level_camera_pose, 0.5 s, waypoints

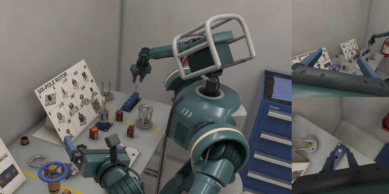R 24 814 1646, -14 93 33, 92 -1 40, 34. L -99 501 637, -49 7 87, 85 27 45, 110. Base. Camera 948, 4 49 87, 100 -9 0
R506704662486593533592499540034 L475625409451507587585527545110 B500500500

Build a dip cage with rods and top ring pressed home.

R505712663487593533592499540028
